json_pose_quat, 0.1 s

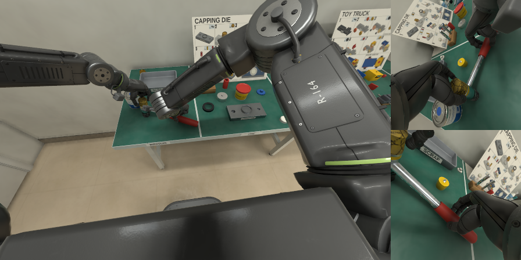R 496 18 36, 0 0 -100, 92 -40 0, 19, tips 13 22 104, 21 54 105, 5 54 105, -9 36 47, -18 35 43. L 548 156 96, 5 13 -99, -60 80 8, 23, tips 12 -14 104, 12 -64 105, 6 -37 62, -8 -34 55, -18 -33 50. Base. Camera 123 -8 490, 54 -7 -84, -13 -99 0
{"right": {"position": [0.496, 0.018, 0.036], "rotation": [0.000, -0.835, -0.550, -0.001], "gripper": 0.019, "thumb": [0.013, 0.022, 0.104], "index": [0.021, 0.054, 0.105], "middle": [0.005, 0.054, 0.105], "ring": [-0.009, 0.036, 0.047], "little": [-0.018, 0.035, 0.043]}, "left": {"position": [0.548, 0.156, 0.096], "rotation": [0.044, -0.312, 0.947, 0.056], "gripper": 0.023, "thumb": [0.012, -0.014, 0.104], "index": [0.012, -0.064, 0.105], "middle": [0.006, -0.037, 0.062], "ring": [-0.008, -0.034, 0.055], "little": [-0.018, -0.033, 0.050]}, "base": [0.000, 0.000, 0.000]}

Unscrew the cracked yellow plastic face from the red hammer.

{"right": {"position": [0.497, 0.018, 0.033], "gripper": 0.004, "thumb": [0.016, 0.040, 0.099], "index": [0.019, 0.044, 0.102], "middle": [0.005, 0.048, 0.103], "little": [-0.017, 0.034, 0.043]}, "left": {"position": [0.548, 0.157, 0.096], "rotation": [0.039, -0.236, 0.969, 0.056], "gripper": 0.024, "thumb": [0.012, -0.015, 0.105], "index": [0.012, -0.064, 0.106]}}
